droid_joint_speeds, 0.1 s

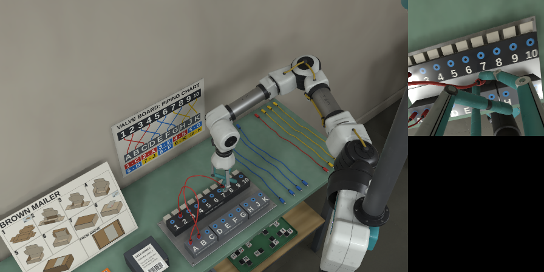R joints 102 61 -115 109 -91 72 36, 457 -252 125, 4 1 -100, -98 -20 -4, 38, tips 0 53 155, 10 6 200, -10 6 200. Torso joints 402. Base. Camera 153 752 1565, 23 -63 -74, -95 -32 -2

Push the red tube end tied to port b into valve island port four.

[-0.06, 0.24, 0.05, 0.05, 0.03, -0.46, -0.96, 0.87, 0.000, 0.000, 0.000, 0.000, 0.000, 0.000, 0.000, 0.000, 0.000, -0.007, 0.000, 0.000, 0.00]
